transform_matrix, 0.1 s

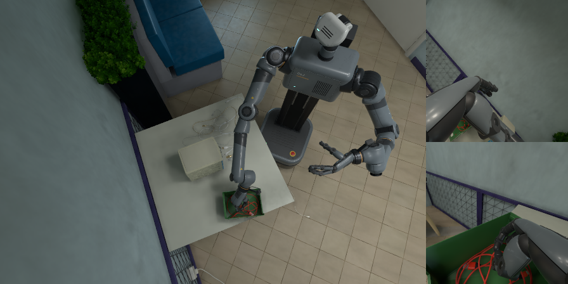R 770 -94 67, 24 39 -89, 86 -51 1, 0, tips 16 39 109, 24 49 110, 6 46 63, -14 43 57. L 491 116 524, -6 -99 -16, -100 5 2, 96, tips 17 13 122, 29 -106 124, 6 -107 125, -18 -107 121. Camera 909 -83 1585, -27 -21 -94, -41 91 -8
right matrix: 0.454 0.858 0.240 0.770 0.766 -0.514 0.386 -0.094 0.454 0.009 -0.891 0.067; gripper: 0.000; thumb: 0.016 0.039 0.109; index: 0.024 0.049 0.110; middle: 0.006 0.046 0.063; ring: -0.014 0.043 0.057
left matrix: 0.007 -0.998 -0.056 0.491 -0.157 0.054 -0.986 0.116 0.988 0.015 -0.156 0.524; gripper: 0.096; thumb: 0.017 0.013 0.122; index: 0.029 -0.106 0.124; middle: 0.006 -0.107 0.125; ring: -0.018 -0.107 0.121

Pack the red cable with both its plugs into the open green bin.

right matrix: 0.455 0.857 0.241 0.769 0.766 -0.514 0.385 -0.093 0.454 0.009 -0.891 0.065; thumb: 0.019 0.051 0.102; index: 0.023 0.038 0.102
left matrix: 0.007 -0.998 -0.055 0.491 -0.157 0.054 -0.986 0.116 0.988 0.015 -0.156 0.524
